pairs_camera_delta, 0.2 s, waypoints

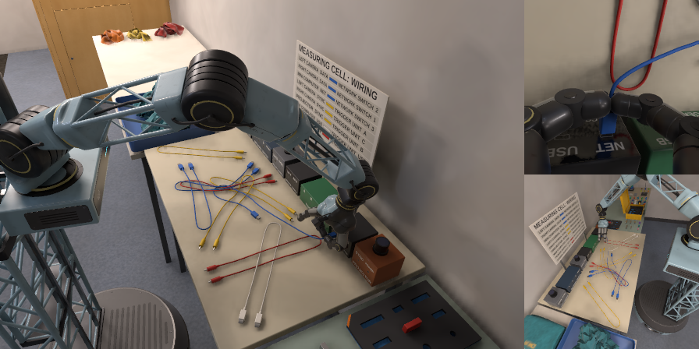R 196 198 1154, -20 66 73, -46 -72 52, 0, tips 0 -12 158, 30 95 177, 0 8 160, -30 105 172. Base. Camera 909, 1 -79 -62

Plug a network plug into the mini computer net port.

position x=+8 y=-3 z=+3 rotation rx=+0.0 ry=-0.7 rz=-0.6 thumb thumb_x=+0 thumb_y=+6 thumb_z=-4 index index_x=+0 index_y=+0 index_z=+0 middle middle_x=+0 middle_y=-11 middle_z=-6 ring ring_x=+0 ring_y=+3 ring_z=-2
